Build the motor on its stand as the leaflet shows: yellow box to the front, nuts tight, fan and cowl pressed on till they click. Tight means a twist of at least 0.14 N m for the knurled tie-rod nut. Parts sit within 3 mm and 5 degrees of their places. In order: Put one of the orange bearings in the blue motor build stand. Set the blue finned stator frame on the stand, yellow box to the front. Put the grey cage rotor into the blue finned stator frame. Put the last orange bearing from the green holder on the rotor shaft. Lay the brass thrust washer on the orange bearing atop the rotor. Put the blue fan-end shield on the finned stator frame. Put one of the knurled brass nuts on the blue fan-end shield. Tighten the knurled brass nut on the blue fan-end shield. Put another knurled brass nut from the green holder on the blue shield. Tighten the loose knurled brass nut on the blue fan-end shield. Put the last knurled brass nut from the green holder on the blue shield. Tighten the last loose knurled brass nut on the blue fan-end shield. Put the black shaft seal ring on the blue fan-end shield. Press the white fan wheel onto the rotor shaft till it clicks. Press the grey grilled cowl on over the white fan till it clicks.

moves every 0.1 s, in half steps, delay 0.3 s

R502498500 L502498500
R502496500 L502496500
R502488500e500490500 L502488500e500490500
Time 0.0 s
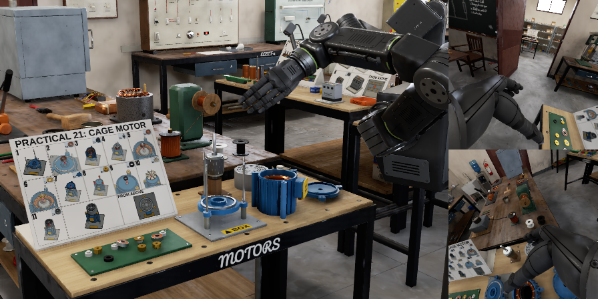C516 R552566688427554459476535590081t513490603i518589604m503589605r489590602l476588586e646561727 L513563559432566532539496592080t513510603i518411604m503411605r489410602l476412586e598544508

R504476499e500478500 L504478499e500478500
R504462499e500462500 L504464499e500464500
R504452499e500454500 L503452497e500454500
R504440499e500446498 L503440497e500448500
R502436500e498442499 L502434500e500444502
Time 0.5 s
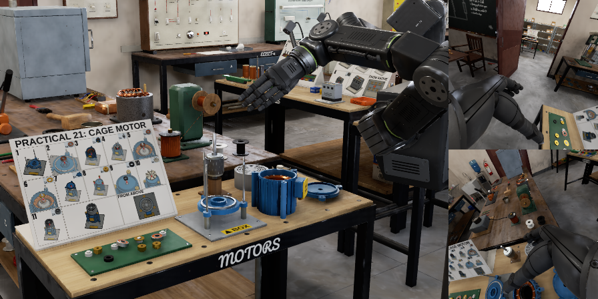C516 R552564688427555459476535590081t513490603i518589604m503589605r489590602l476588586e645558727 L513560559432566532539496592080t513510603i518411604m503411605r489410602l476412586e598541508

R501438498e500444498 L502438500e500444502
R501444498e500446500 L502444500e500446500
R502446500e500448500 L502446500e500448500
R502448500e500450500 L504448499e500450500
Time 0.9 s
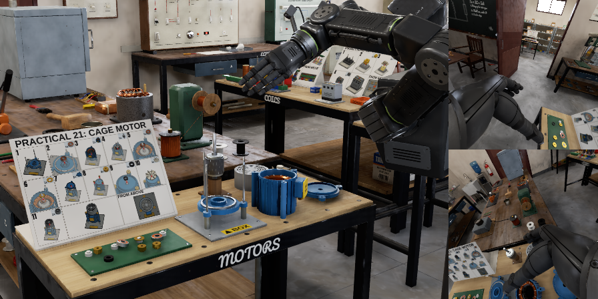C516 R552554688427555459476535590081t513490603i518589604m503589605r489590602l476588586e645549726 L513550559432566532539496592080t513510603i518411604m503411605r489410602l476412586e598532508

R504450499e500452500 L504450499e500450500
R504448499e500450500 L504448499e500450500
R504450499e500450500 L502448500e500448500
R502446500e500448500 L502446500e500448500
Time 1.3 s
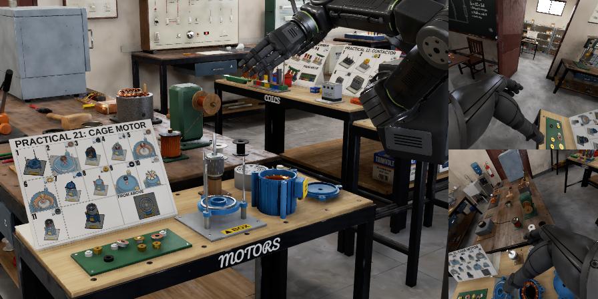C516 R552545688427555459476535590081t513490603i518589604m503589605r489590602l476588586e645540726 L513541559432566532539496592080t513510603i518411604m503411605r489410602l476412586e598524508

R502448500e500448500 L502450500e500448500
R502448500e500448500 L504448499e500448500
R503448497e500448500 L504448499e500448500
R504448499e500448500 L504446499e500448500
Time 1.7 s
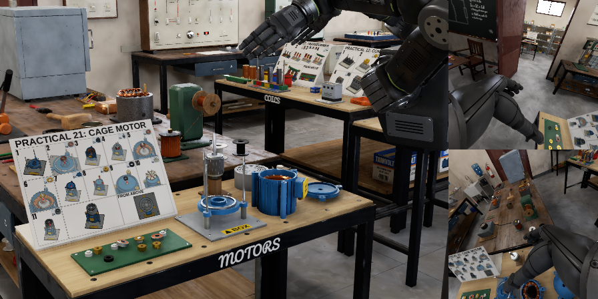C516 R552536688427555459476535590081t513490603i518589604m503589605r489590602l476588586e645532726 L513533559432566532539496592080t513510603i518411604m503411605r489410602l476412586e598515509

R504446499e500448500 L502446500e500448500
R502448500e500448500 L501448498e500450500
R502448500e500448500 L501448498e500450500
R501450498e500450500 L503450497e500450498
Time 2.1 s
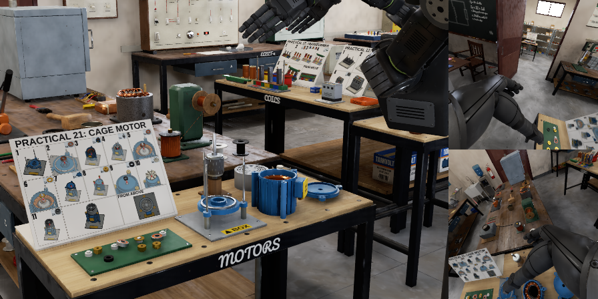C516 R552528688427555459476535590081t513490603i518589604m503589605r489590602l476588586e645523726 L513524559432566532539496592080t513510603i518411604m503411605r489410602l476412586e598506509

R504450499e500448502 L504450499e500448498
R504454499e502450501 L504456499e500448498
R504464499e502458501 L504464499e500456498
R504478499 L504478499e500472500
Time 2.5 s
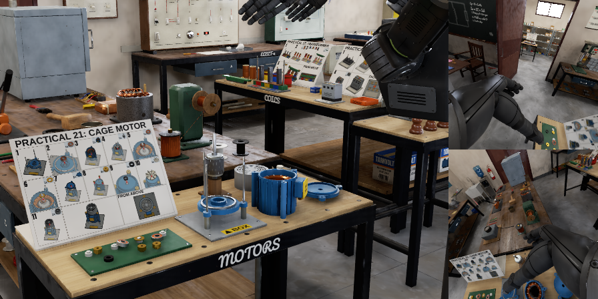C516 R552519688427555459476535590081t513490603i518589604m503589605r489590602l476588586e645514726 L513515559432566532539496592080t513510603i518411604m503411605r489410602l476412586e598498508

hold
hold
R502496500 L502496500
hold
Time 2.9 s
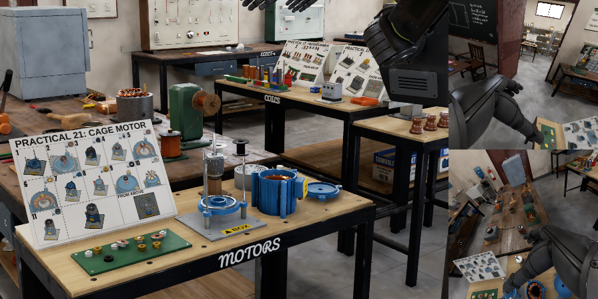C516 R552514688427555459476535590081t513490603i518589604m503589605r489590602l476588586e646509727 L513510559432566532539496592080t513510603i518411604m503411605r489410602l476412586e598492508

hold
hold
hold
B500505497
B500514492
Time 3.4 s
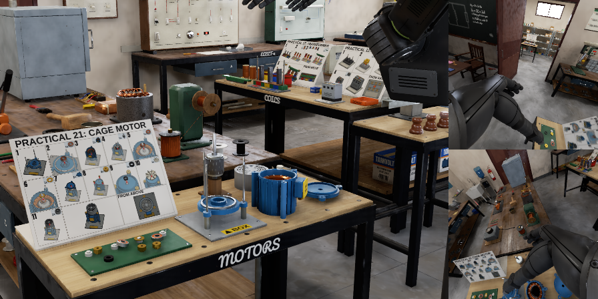C516 R552513688427555459476535590081t513490603i518589604m503589605r489590602l476588586e646509727 L513510559432566532539496592080t513510603i518411604m503411605r489410602l476412586e598492508

B499524487
B499534482
B500543477
B500550472
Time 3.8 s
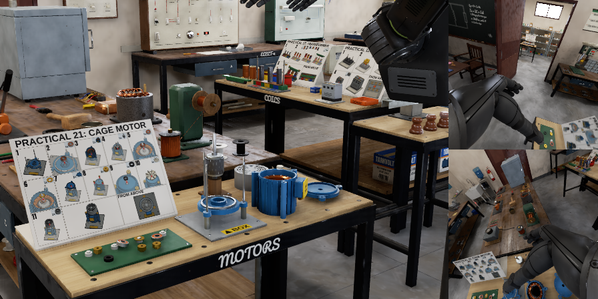C516 R551513687426554461478536591081t513490603i518589604m503589605r489590602l476588586e645509722 L510509559432566533541496591080t513510603i518411604m503411605r489410602l476412586e593492505

B500555469
B500560467
B500563465
B500564464
